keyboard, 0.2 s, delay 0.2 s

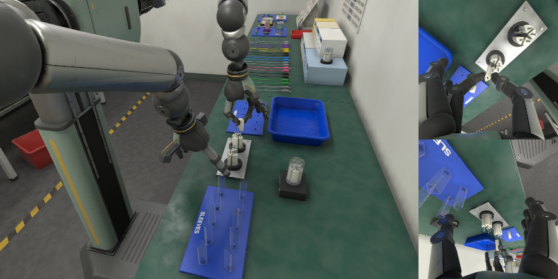R -28 464 561, 24 93 28, -75 0 66, 126, tips 0 -75 145, 23 74 147, 0 74 147, -23 74 147. L 90 448 735, 10 99 2, -92 10 -38, 7, tips 0 13 144, 23 -77 145, 0 -11 146, -23 -78 145. Base. Camera 568, -2 58 81, 100 3 0

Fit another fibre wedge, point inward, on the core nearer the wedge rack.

L> f3 q1 x7
